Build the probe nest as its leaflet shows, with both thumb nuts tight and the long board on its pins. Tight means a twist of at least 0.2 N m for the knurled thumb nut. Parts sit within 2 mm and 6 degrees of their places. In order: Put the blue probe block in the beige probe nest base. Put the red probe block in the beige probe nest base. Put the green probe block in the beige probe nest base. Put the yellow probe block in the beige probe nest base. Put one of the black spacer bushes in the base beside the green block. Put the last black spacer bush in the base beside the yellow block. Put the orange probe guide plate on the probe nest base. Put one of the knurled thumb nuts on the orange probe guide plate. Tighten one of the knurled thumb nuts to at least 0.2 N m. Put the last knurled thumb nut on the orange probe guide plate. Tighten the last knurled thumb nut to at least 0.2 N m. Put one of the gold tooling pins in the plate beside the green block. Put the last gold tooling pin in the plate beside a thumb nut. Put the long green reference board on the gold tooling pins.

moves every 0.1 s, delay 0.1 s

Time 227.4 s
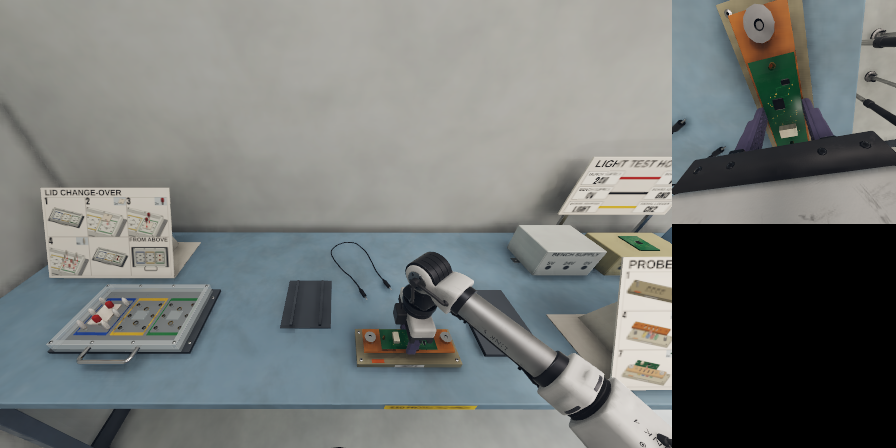C535 R543643330500600500500500400049e588591252

R500502500500499500511
hold
hold
hold
hold
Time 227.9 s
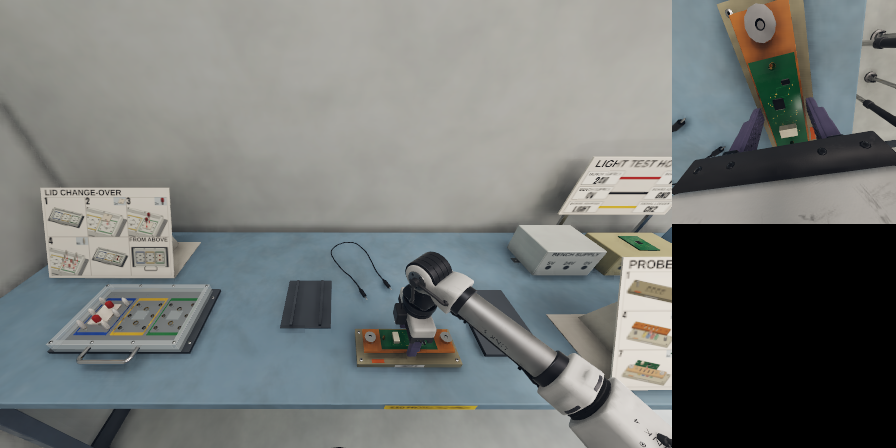C535 R543643330500600500500500400060e588591252

hold
hold
R500490500
R500479500500500500530e500493503
R500467500e501484503
R500459500e500462502
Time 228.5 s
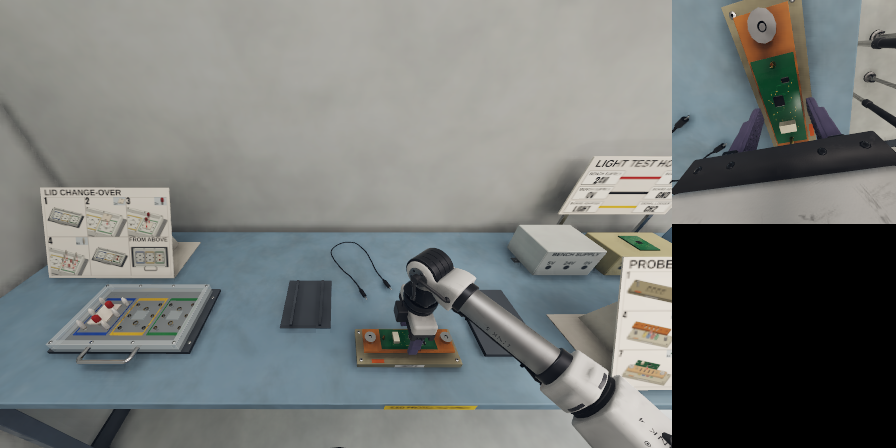C535 R543638330500600500500500400060e588590252

R500459500e499458501
R500465500e498472502
R500477500499501500500e499487502
R501485501e500494502
R500494500500500500500e500498500
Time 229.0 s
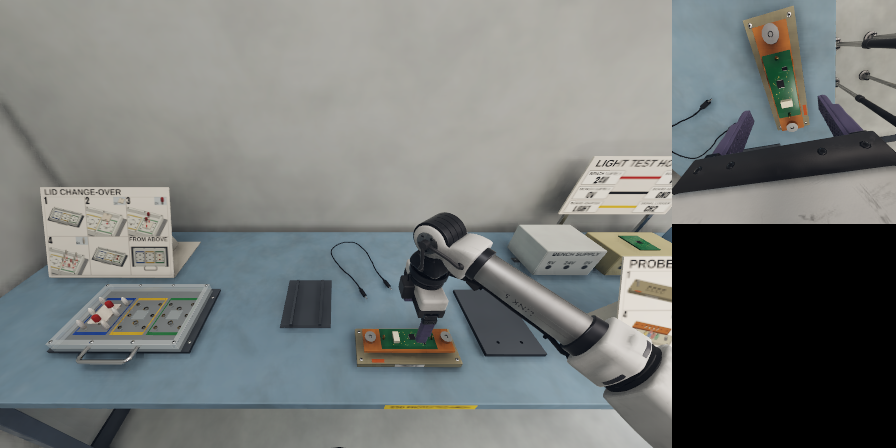C535 R543619330500600500500500400090e588575253

R500498500
hold
hold
hold
hold
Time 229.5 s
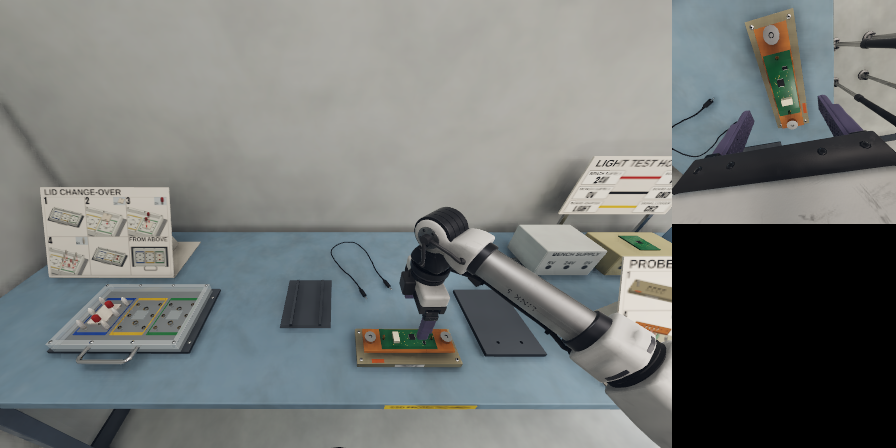C535 R543618330500600500500500400090e588574253

hold
hold
hold
hold
hold
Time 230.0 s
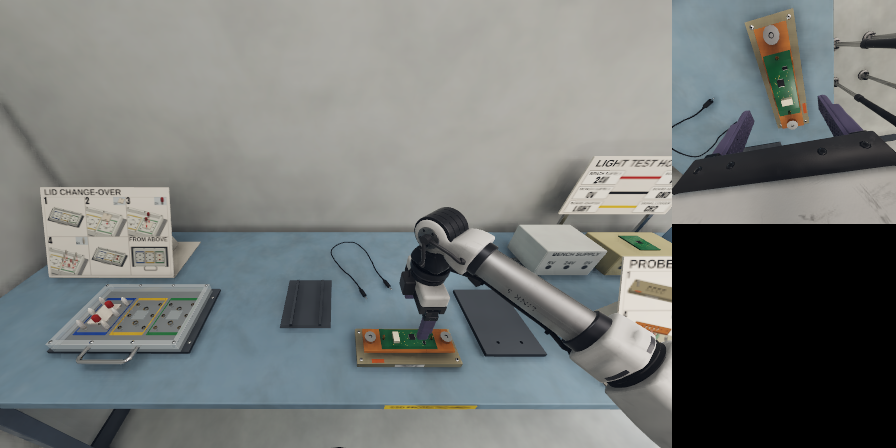C535 R543618330500600500500500400090e588574253

done
